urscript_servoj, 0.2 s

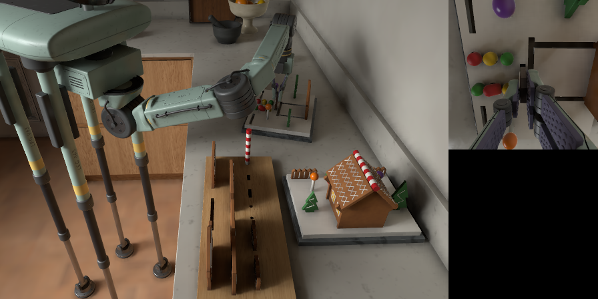R joints -9 107 -77 87 -73 103 -7, 531 437 88, 0 0 -100, 96 29 0, 8. Torso joints 618. Base. Camera 977 -648 682, -43 69 -59, 85 53 0
servoj([-0.1592, 1.8752, -1.3492, 1.5161, -1.2723, 1.7999, -0.1195])
rq_move(239)
set_torso([0.618])
set_base([0.000, 0.000, 0.0000])

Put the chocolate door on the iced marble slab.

servoj([-0.1598, 1.8701, -1.3538, 1.5210, -1.2766, 1.7939, -0.1161])
rq_move(238)
set_base([0.000, 0.000, -0.0002])
